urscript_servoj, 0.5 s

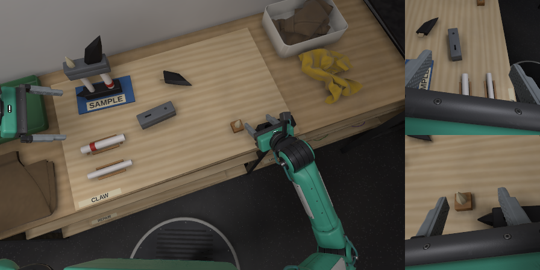R joints 12 40 -7 129 -135 74 10, 564 -262 144, 71 35 -61, 43 -90 -2, 70. L joints 54 78 -31 118 124 -70 137, 487 291 347, 23 -76 -61, -97 -20 -12, 110. Torso joints 605. Base. Camera 213 -83 1002, 33 1 -94, 3 -100 0
servoj([0.2165, 0.6966, -0.1231, 2.2574, -2.3585, 1.2869, 0.1672]) # right
rq_move(94) # right
servoj([0.9378, 1.3572, -0.5378, 2.0656, 2.1592, -1.2208, 2.3954]) # left
rq_move(0) # left
set_torso([0.605])
set_base([0.000, 0.000, 0.0000])

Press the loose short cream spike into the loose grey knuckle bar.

servoj([0.1317, 0.6112, -0.2065, 2.3193, -2.6001, 1.2706, 0.2520]) # right
servoj([0.9377, 1.3564, -0.5382, 2.0647, 2.1586, -1.2207, 2.3951]) # left
set_base([0.000, 0.000, 0.0003])
